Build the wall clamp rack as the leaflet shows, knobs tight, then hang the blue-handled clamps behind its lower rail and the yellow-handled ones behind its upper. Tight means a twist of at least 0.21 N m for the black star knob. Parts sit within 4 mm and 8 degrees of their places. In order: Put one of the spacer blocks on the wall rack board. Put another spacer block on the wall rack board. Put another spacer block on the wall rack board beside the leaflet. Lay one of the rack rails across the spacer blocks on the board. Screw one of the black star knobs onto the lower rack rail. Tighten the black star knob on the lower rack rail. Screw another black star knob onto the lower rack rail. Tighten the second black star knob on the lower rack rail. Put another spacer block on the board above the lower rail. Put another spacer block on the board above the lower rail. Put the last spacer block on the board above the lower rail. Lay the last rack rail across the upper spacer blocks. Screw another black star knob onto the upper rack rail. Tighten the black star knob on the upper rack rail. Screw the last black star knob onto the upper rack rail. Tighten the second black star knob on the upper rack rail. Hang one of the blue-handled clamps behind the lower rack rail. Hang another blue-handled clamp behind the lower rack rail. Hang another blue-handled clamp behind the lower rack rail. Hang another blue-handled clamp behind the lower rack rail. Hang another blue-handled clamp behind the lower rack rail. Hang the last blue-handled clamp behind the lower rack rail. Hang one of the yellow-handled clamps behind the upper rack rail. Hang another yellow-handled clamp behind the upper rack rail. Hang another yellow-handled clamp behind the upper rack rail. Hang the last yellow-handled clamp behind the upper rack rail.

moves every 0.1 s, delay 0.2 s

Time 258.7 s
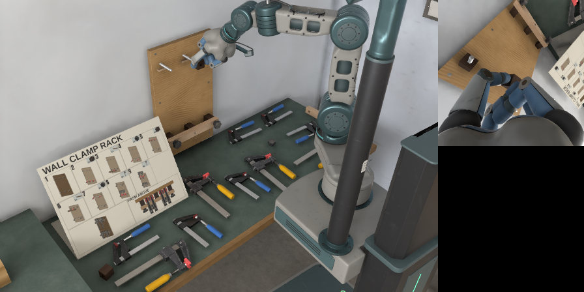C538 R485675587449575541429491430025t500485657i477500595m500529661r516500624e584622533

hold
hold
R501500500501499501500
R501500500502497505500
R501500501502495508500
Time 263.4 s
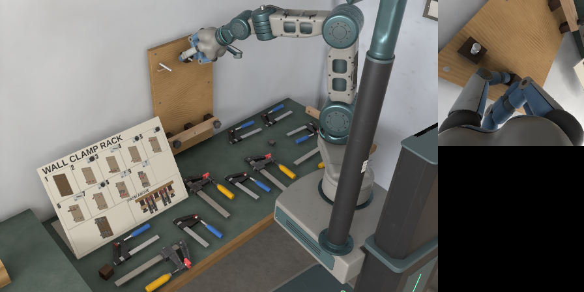C538 R476675598435560547435488425031t500483656i477500595m500532662r516500624e581623536

hold
Rm500503499
Rm500503499
Rm500503499
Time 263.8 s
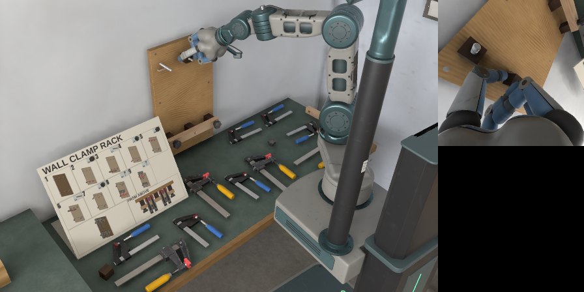C538 R476675598435560546435488425040t500477657i477500595m500535662r516500624e581623536

Rm500503499
hold
Rm500500499
R501499499m500499499
R505494494m500498499
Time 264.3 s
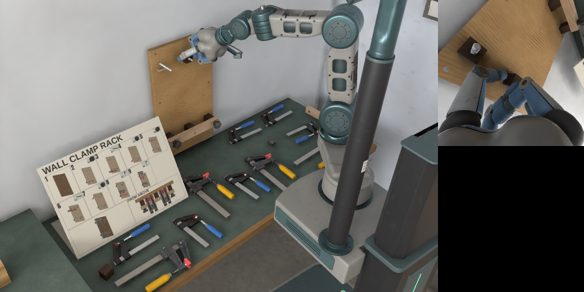C538 R476675598435560546435488425043t500476657i477500595m500539660r516500624e581623536

R512488486m500498499
R520486473m500498499
R525489464500499499500m500498499
R521495463499493497500m500498499
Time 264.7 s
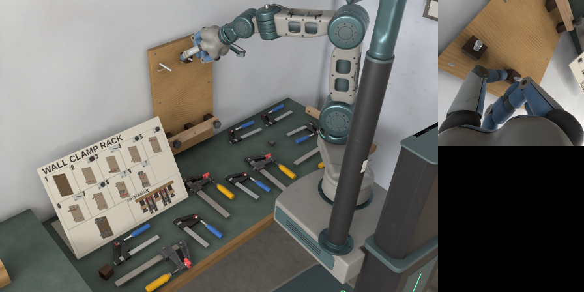C538 R480671592435560546435488424041t500476657i477500595m500537659r516500624e588622532

R513501467498487494500
R503507467498484493500
R495510465498483493500
R487513462498482494500
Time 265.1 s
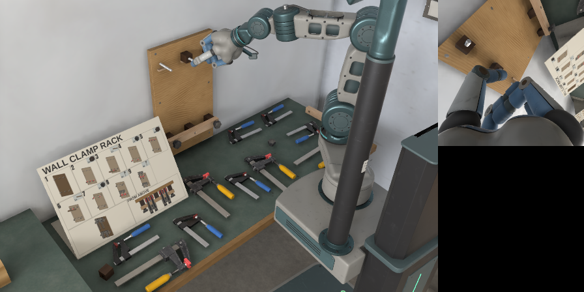C538 R486671577432565535447491416040t500476657i477500595m500535658r516500624e598622530

R482515460498482494500
R478517459498482493500
R475518460498483494500
R473519461498484494500
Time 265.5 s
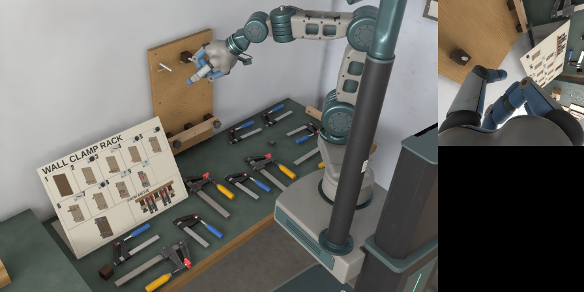C538 R478678557433573514473493404040t500476657i477500595m500535658r516500624e593622531

R473520461498484494500
R474520461498483495500
R476521461498483495500e466505506
R478522460498484496500
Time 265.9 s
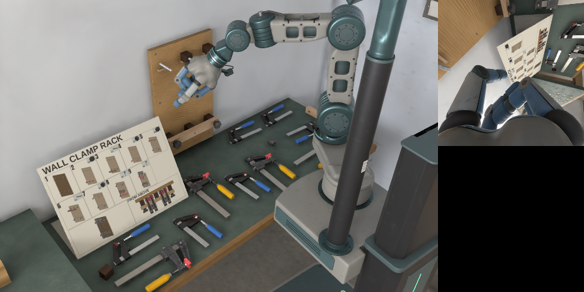C538 R466687540438578496496491400040t500476657i477500595m500535658r516500624e579622533

R480523460499485498500
R480524459500486499500
R481526460500487500500
R481526461499487501500
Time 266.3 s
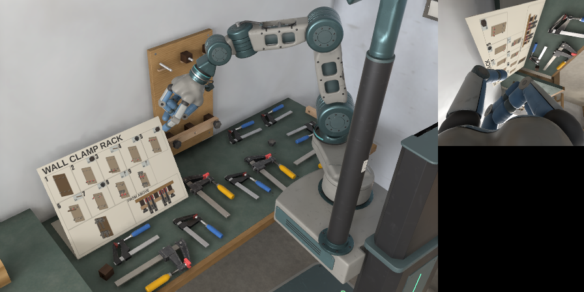C538 R457697522444581482517490402040t500476657i477500595m500535658r516500624e565625533

R481527461499487501500
R481528461500488500500
R482528461500488500500
R481528462500488501500
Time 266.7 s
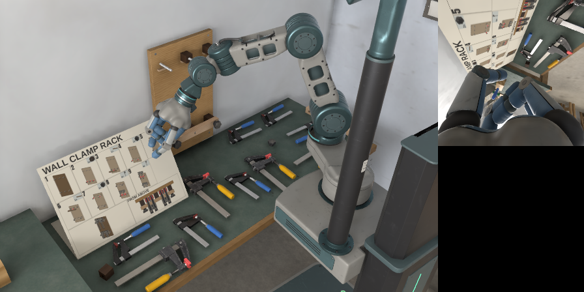C538 R450708507447581473533490406040t500476657i477500595m500535658r516500624e551629530

R480530463500488501500
R480531464500488500500
R480532465500489500500
R480533466500489501500
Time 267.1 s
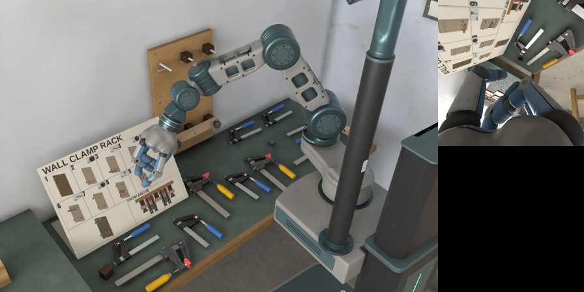C538 R442721491453581464550490414040t500476657i477500595m500535658r516500624e535636526

R480534467499488501500
R479535469499487501500
R478536471500487501500
R478537473500487500500
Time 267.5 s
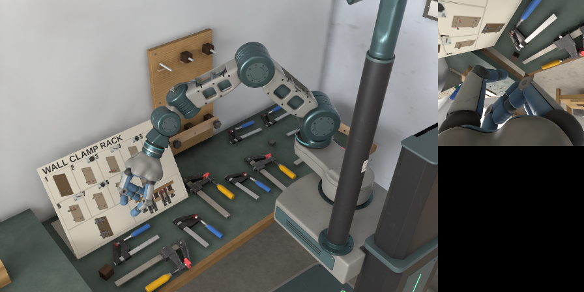C538 R433735476460580455564490424040t500476657i477500595m500535658r516500624e518647520

R477538474500487500500
R477540477500488501500
R480540479500488501500
R484533485500490501500
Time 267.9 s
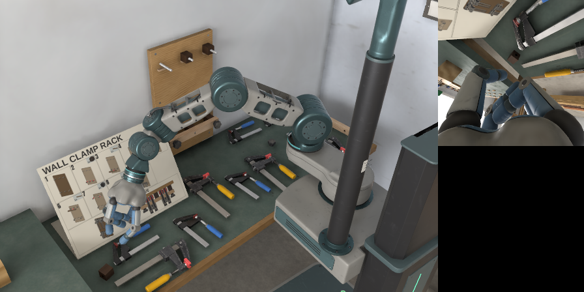C538 R422754463471581448579490440040t500476657i477500595m500535658r516500624e501664514

R488524490499493501500
R493513496
R497504499
hold
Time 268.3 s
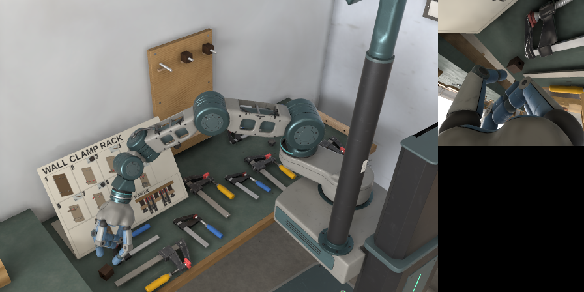C538 R418763459476580445584490447040t500476657i477500595m500535658r516500624e493677511

hold
hold
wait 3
R499499501
hold
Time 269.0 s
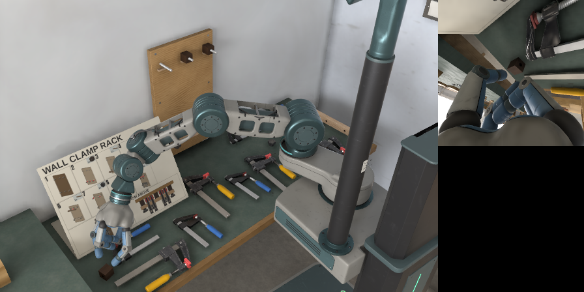C538 R418763459475580445584490447040t500476657i477500595m500535658r516500624e493677511

hold
hold
R500504500500499500500
R499509500
R497514500500499500500
